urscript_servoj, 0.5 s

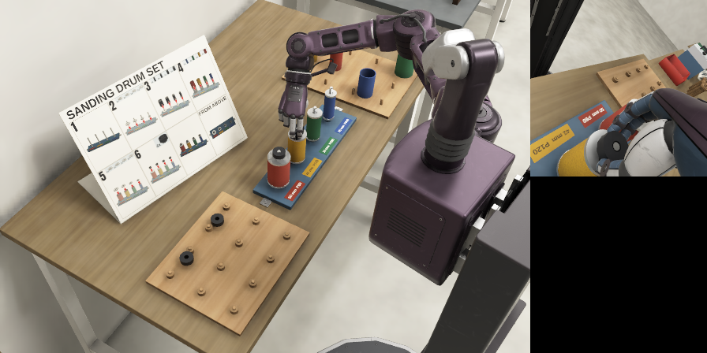R joints 92 46 -110 79 134 -74 -98, 474 -177 117, -1 0 -100, -48 87 0, 24, tips 13 21 104, 20 57 105, 6 58 105, -8 34 52, -17 33 47. Torso joints 732. Base. Camera -155 659 1107, 44 -50 -74, -75 -66 0
servoj([1.6113, 0.7964, -1.9204, 1.3801, 2.3371, -1.2951, -1.7118])
rq_move(178)
set_thumb([0.013, 0.021, 0.104])
set_index([0.020, 0.057, 0.105])
set_middle([0.006, 0.058, 0.105])
set_ring([-0.008, 0.034, 0.052])
set_little([-0.017, 0.033, 0.047])
set_torso([0.732])
set_base([0.000, 0.000, 0.0000])

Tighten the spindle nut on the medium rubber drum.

servoj([1.8495, 1.0063, -2.2260, 1.8231, 2.0426, -0.5632, -0.6708])
rq_move(224)
set_thumb([0.015, 0.041, 0.097])
set_index([0.018, 0.044, 0.101])
set_middle([0.005, 0.047, 0.101])
set_ring([-0.008, 0.034, 0.050])
set_little([-0.017, 0.033, 0.045])
set_torso([0.731])
set_base([0.000, 0.000, 0.0001])
